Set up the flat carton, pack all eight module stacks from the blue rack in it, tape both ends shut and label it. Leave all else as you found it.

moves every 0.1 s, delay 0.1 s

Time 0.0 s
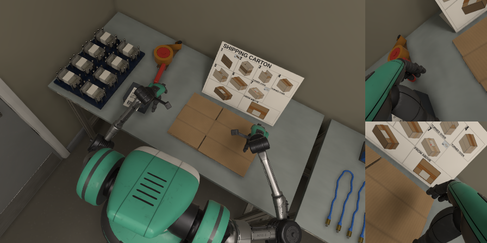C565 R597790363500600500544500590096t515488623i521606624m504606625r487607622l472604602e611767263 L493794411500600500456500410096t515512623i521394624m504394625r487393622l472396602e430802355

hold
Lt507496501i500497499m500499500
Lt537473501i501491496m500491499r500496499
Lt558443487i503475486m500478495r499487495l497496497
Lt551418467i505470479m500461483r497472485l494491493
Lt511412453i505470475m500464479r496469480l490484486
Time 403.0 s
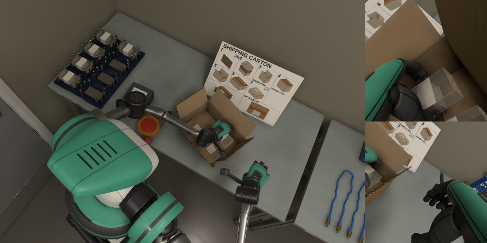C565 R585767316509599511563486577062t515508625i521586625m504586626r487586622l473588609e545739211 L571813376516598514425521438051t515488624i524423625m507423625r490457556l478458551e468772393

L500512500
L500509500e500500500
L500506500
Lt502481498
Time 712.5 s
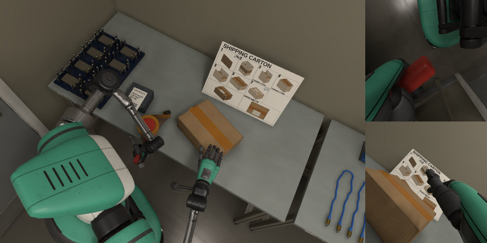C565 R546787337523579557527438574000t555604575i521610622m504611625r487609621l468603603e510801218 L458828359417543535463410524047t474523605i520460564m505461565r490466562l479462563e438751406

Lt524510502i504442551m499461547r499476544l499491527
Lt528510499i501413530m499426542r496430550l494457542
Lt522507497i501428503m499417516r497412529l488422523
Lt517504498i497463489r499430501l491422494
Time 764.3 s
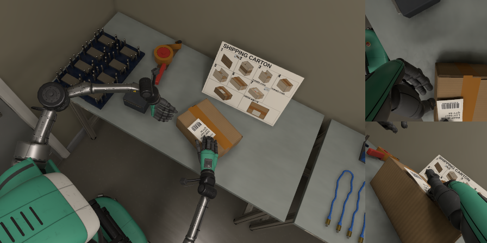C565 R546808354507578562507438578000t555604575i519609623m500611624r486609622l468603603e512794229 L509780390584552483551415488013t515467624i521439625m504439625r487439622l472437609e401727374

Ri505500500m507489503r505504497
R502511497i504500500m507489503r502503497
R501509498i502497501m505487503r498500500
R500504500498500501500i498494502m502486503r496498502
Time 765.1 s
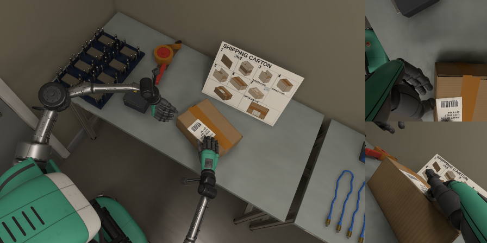C565 R547807355507578563508437577000t555604575i519608623m505606626r488610621l468603603e512794229 L509780390584552483551415488013t515467624i521439625m504439625r487439622l472437609e401727374

R484491503502500500500i503502499m495501498
R478494505501500500500i505504499m501509498
R475496506i503501500m503510499
R474498505i502500500m504507499
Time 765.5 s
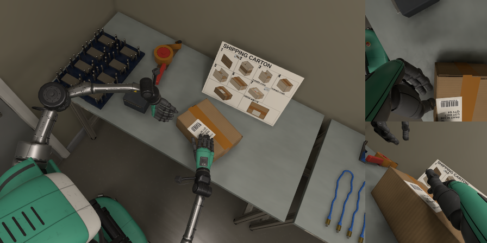C565 R540803356507577564508436576000t555604575i521610623m501607625r487610621l468602604e510795228 L509780390584552483551415487013t515467624i521439625m504439625r487439622l472437609e401727374

R473500504i501501500
R474499504i500501500m501501500
R475499504
R478500505i500501500
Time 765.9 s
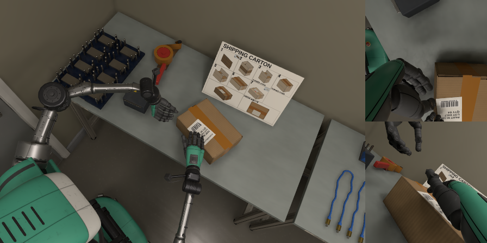C565 R531803358507577564508436576000t555604575i522610622m504611624r488610621l468603603e506799229 L509780390584552483551415488013t515467624i521439625m504439625r487439622l472437609e401727374

R480501506i500501500
R483503506
R486505506
R488507506
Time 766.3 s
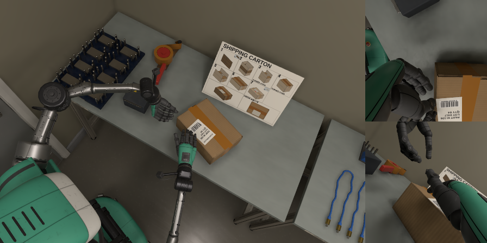C565 R522804360507577564508436576000t555604575i521610622m504612625r488610621l468604603e502803231 L509780390584552483551415488013t515467624i521439625m504439625r487439622l472437609e401727374

R490508506
R493507505
R496506504
hold
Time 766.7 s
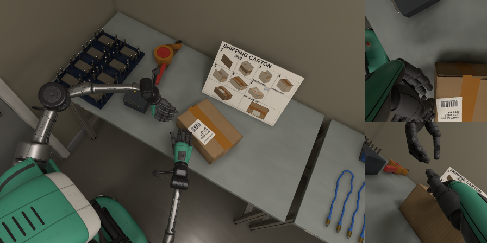C565 R518807363507577564508436576000t555604575i521610622m504612625r488610621l468604603e499804233 L509780390584552483551415488013t515467624i521439625m504439625r487439622l472437609e401727374

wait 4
R500499499
hold
hold
hold
R501497500
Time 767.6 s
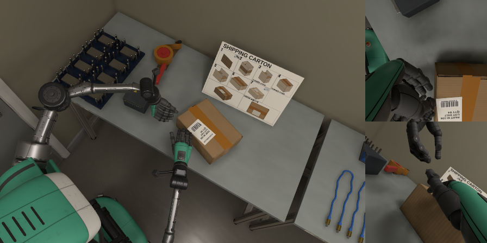C565 R518807363507577564508436576000t555604575i521610622m504612625r488610621l468604603e498805233 L509780390584552483551415488013t515467624i521439625m504439625r487439622l472437609e401727374

R504494501
R509492502
R513495503
R516498505
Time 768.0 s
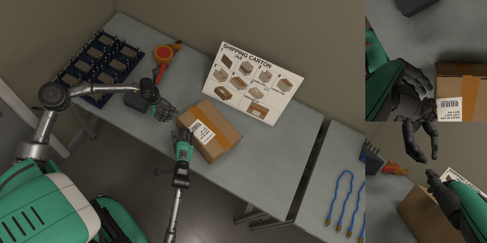C565 R520805364506577564508436576000t555604575i521610622m504612625r488610621l468604603e500804234 L509780390584552483551415488013t515467624i521439625m504439625r487439622l472437609e401727374

R518500505
R518500505
R517501504
R515502504
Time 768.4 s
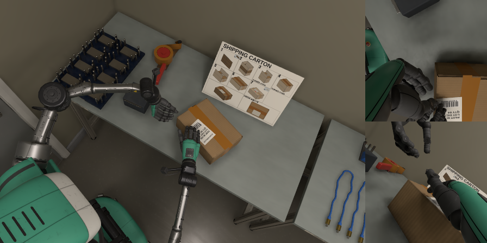C565 R526805365506577564508436576000t555604575i521610622m504612625r488610621l468604603e504800236 L509780390584552483551415488013t515467624i521439625m504439625r487439622l472437609e401727374

R512503503
R508504502
R505505501
R503507501
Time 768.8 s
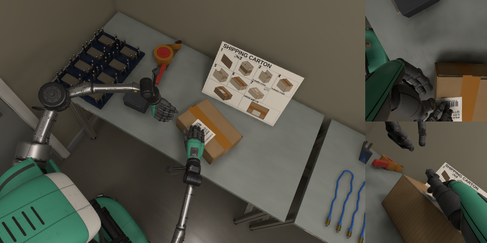C565 R532807367506577564508436576000t555604575i521610622m504612625r488610621l468604602e507797237 L509780390584552483551415488013t515467624i521439625m504439625r487439622l472437609e401727374

R502507501
R501506501
R501506500
Ri500498501m500497501
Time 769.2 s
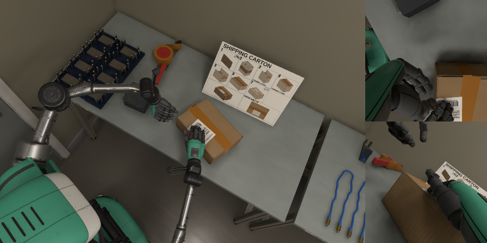C565 R533808367507576564507435576000t555604575i521611622m504613624r488610621l468604602e507797238 L509780390584552483551415487013t515467624i521439625m504439625r487439622l472437609e401727374

Ri500495502m500495501r500499500
R500504502499502500500m500493502r499498500
R500504502499503500500i500494502m500492502r499497501
R500504502498504501500m500492502r499499500
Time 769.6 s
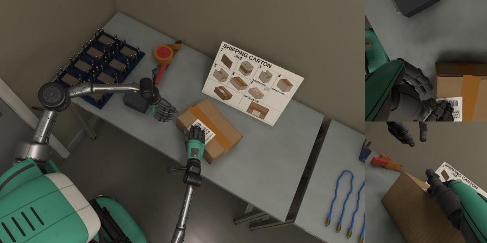C565 R533809368508575565508434575000t555604575i522610623m504612624r487609621l468604602e506797238 L509780390584552483551415487013t515467624i521439625m504439625r487439622l472437609e401727374

R500505503498504501500i500495502
R501505503498504501500i499495502m499493502r500501500
R502506503498504500500i499495502m498495502
R502506503497504500500i498496501m497497502r501501500
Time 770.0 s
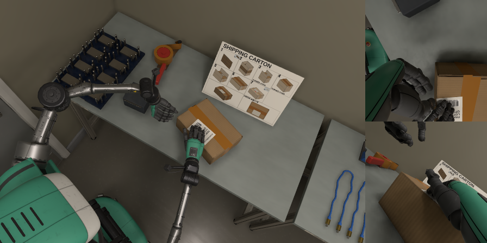C565 R532808368511575565512434574000t555604575i522608624m505609625r487609621l468604603e503800239 L509780390584552483551415487013t515467624i521439625m504439625r487439622l472437609e401727374

R502507504497504501500i498499500m496500501
R501506504498504501500i498501499m497501500
R502506503498504501500i498498501m498502499
Ri499495502m500500499
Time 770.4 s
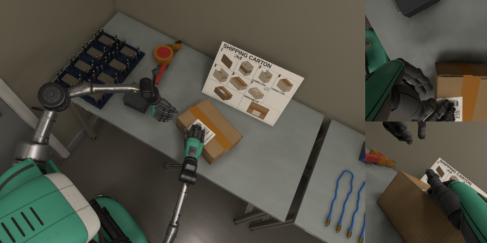C565 R533809369514575564515434574000t555604575i521609623m502612625r487610621l468604603e500802241 L509780390584552483551415487013t515467624i521439625m504439625r487439622l472437609e401727374

Ri501495502m503498499
R501504501i502495502m505496500
Ri503495502m505494501
Ri503494502m504494502
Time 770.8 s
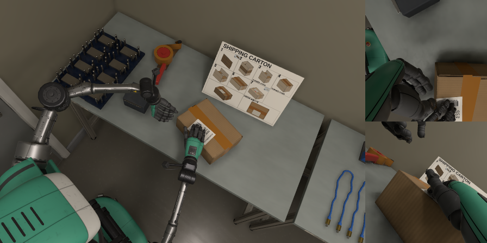C565 R533809370515575564517434573000t555604575i522610623m505612624r488610621l468604603e498802242 L509780390584552483551415487013t515467624i521439625m504439625r487439622l472437609e401727374

R500506499496500501500m502493503
R499507497495500501500i500494502m499494503
R499510497494500501500i498495502m496493503
R500512497494500501500i496495502m494492503
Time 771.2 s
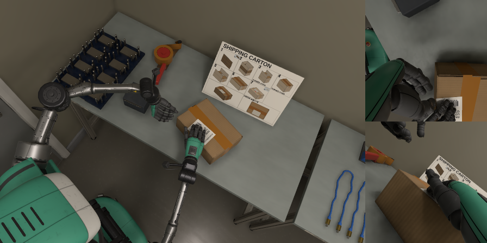C565 R533808369515576563517436574000t555604575i523610622m507613625r488610621l468604603e498802242 L509780390584552483551415487013t515467624i521439625m504439625r487439622l472437609e401727374

R503512497495501501500i496495502m493489503r500499500
R506512496m494486503r500497501
R511511493496502501500i498493503m495486503r500495502
R515512490496503501500i499491503r500494502
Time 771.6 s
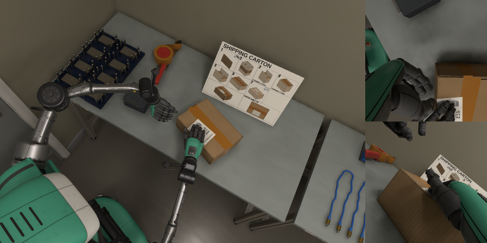C565 R533809368515578561517437576000t555604575i520612621m502615625r487611620l468604603e498802242 L509780390584552483551415488013t515467624i521439625m504439625r487439622l472437609e401727374

R517512487496503502500i500490504m499487503r499494502
R516512487i502491504m502487503r499494502
R516512487i502493503m505487503r499493502
R516513487i501491504m505487503r498494502
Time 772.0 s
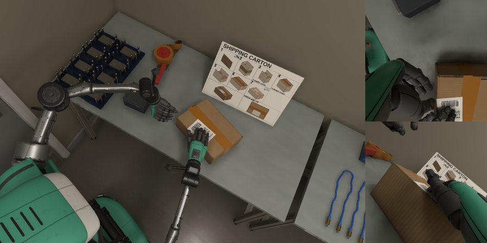C565 R537809365517577561517437576000t555604575i522612622m502614625r487610621l468604603e500802239 L509780390584552483551415488013t515467624i521439625m504439625r487439622l472437609e401727374

R515513487i498490504m504487502
R515513486i495490504m500488503
R515513487i492489503m496488502r499496501
R515513487i492491503m493487502r499497501
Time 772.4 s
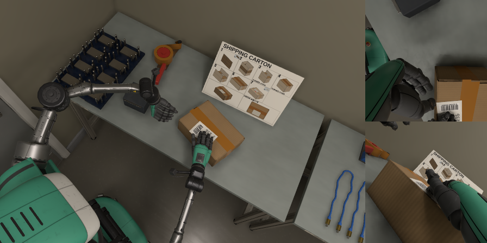C565 R542809361517577561518437575000t555604575i524610622m508614625r487609621l468604603e503801235 L509780390584552483551415487013t515467624i521439625m504439625r487439622l472437609e401727374

R515513487i493490503m493487502r500498500
R515513487i495491503m493487502r502499500
R515513488i498490504m495486502r504499500
R514514489i501489504m497486502r506499500
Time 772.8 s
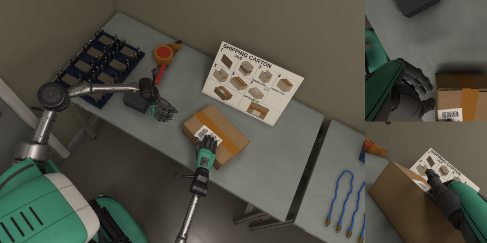C565 R547809356517577561518437575000t555604575i518611622m501613624r486609620l468604603e506799231 L509780390584552483551415487013t515467624i521439625m504439625r487439622l472437609e401727374

R510514492i504490504m501486503r505499501
Ri506490504m503487503
R504513497i507490504m504487503r500499501
Ri505491503m503486503r497498501
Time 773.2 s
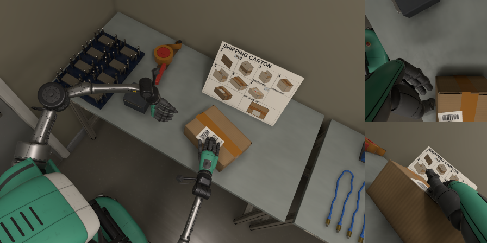C565 R549809354517577561518437575000t555604575i522611622m504613624r491610621l468604603e507798229 L509780390584552483551415487013t515467624i521439625m504439625r487439622l472437609e401727374

Ri502492503r493497501
R499515498495499502500i498494502m498486503r493497501
R497517497494497503500i494498501m495486503r493496500
R498518497493497503500i492500500m494486502r495497500
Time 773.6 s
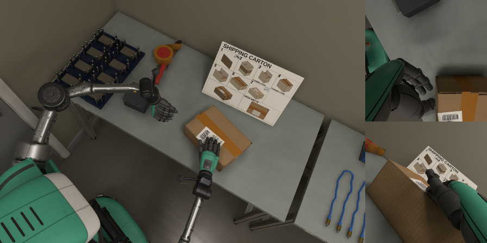C565 R549809353516577561518437575000t555604575i524611622m506614624r485610621l468604603e507798229 L509780390584552483551415487013t515467624i521439625m504439625r487439622l472437609e401727374

R499520496i493501499m494486503r500497500
Ri496497501m497486503r505494502
R502517498i500495502m501487503r508491503
R502510500497500502500i504491504m504487504r508491504
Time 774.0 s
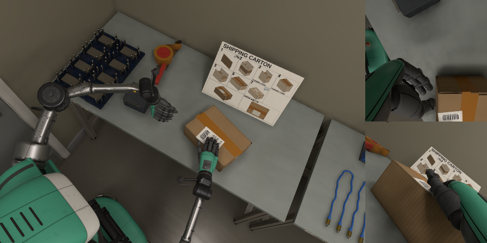C565 R548810353515578561516438577000t555604575i517615620m500618622r483613619l468604602e508798228 L509780390584552483551415487013t515467624i521439625m504439625r487439622l472437609e401727374

R502503502500500502500m507487503r508491503
R502498503501500501500m507486503r508491503
R500494503501500501500m506486503r505492503
R495492509m503489503r500496502
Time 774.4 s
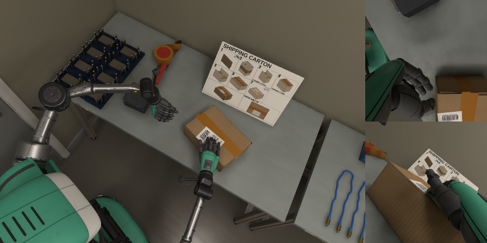C565 R549808354515576563516435575000t555604575i521609623m506611624r491607621l468604602e509797228 L509780390584552483551415488013t515467624i521439625m504439625r487439622l472437609e401727374

R491493516m499495502r494502500
R488498521m494504500r494506498
R489505520m494510498
R493510512498500500500m497508498r499504498
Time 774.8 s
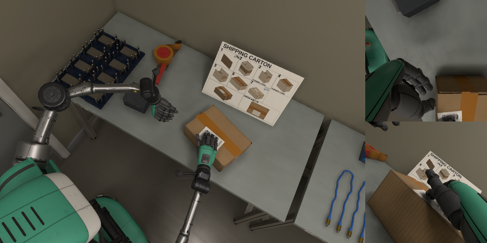C565 R546806360514576563517436575000t555604575i521602625m507603627r488606622l468602603e507798234 L509780390584552483551415487013t515467624i521439625m504439625r487439622l472437609e401727374

R497514502497500500500
R499519497494500501500
R499523497492500502500m501501500
R499521498492500502500m501497500
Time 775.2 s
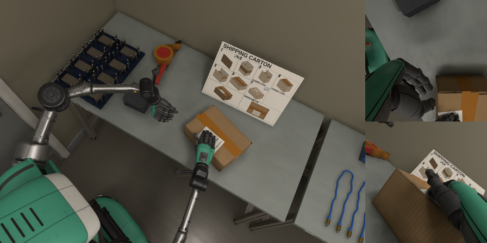C565 R544809362514578561517437576000t555604575i521611622m503615624r487611620l468602604e506798236 L509780389584552483551415487013t515467624i521439625m504439625r487439622l472437609e401727374

R499519500494500502500m502492502r500497501
R500512503497500501500m502487503r501493503
R501504505500499500500r501490504
R501499505501499500500m502487503r501490504
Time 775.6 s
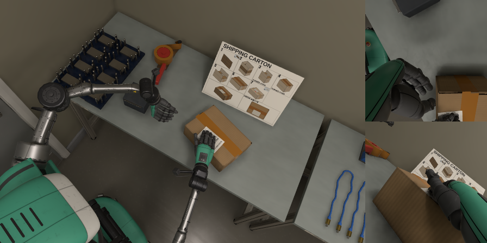C565 R544809362515577562517437575000t555604575i521612622m504615623r487611620l468604602e506798236 L509780390584552483551415487013t515467624i521439625m504439625r487439622l472437609e401727374

R499495503500499500500m502487503r500491503
R494494495m500491502r500496501
R489494487m499497501r500503498
R486499481m497506500r500507497
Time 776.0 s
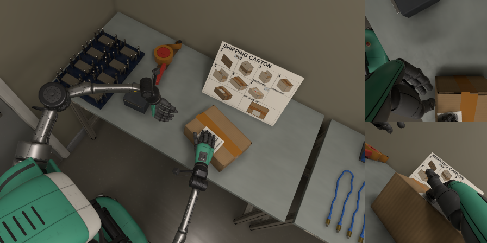C565 R544807362514576563516435574000t555604575i521604625m506604626r488602624l468604602e506799236 L509780390584552483551415488013t515467624i521439625m504439625r487439622l472437609e401727374

R487504482m496512497
R491510488498500501500m499509498
R497514494497500501500m501503499r500502500
R499517495494500501500m502499500
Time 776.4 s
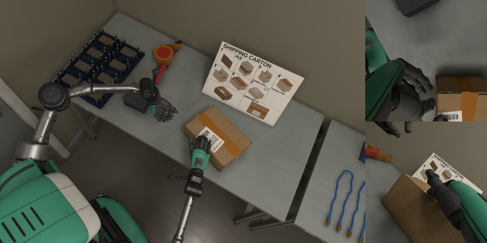C565 R539808355514577562517436575000t555604575i521607623m502613624r487609621l468602604e503802229 L509780390584552483551415487013t515467624i521439625m504439625r487439622l472437609e401727374

R499520495492500502500m501497500
R499519496m502493501r500498501
Rm502487503r500493502
Rm503487503r499490503
